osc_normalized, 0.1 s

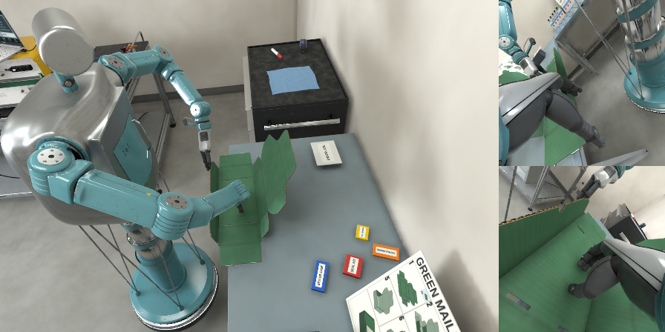R 441 -19 17, 7 2 -100, -6 100 1, 40, tips 15 19 124, 21 75 125, 5 74 125. L 302 241 31, 6 1 -100, -8 100 0, 96, tips 15 12 123, 21 -104 125, 4 -105 126. Base. Camera 542 -791 988, -5 71 -70, 100 -3 -9

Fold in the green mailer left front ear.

[0.000, 0.000, 0.000, 0.000, 0.000, 0.000, 0.22, 0.000, 0.000, 0.000, 0.000, 0.000, 0.000, 0.000, 0.000, 0.000, 0.110, -0.012, -0.003, -0.007, 0.019, -0.004, -1.00, 0.000, 0.000, 0.000, 0.000, 0.000, 0.000, 0.000, 0.000, 0.000, 0.000, 0.000, 0.000]
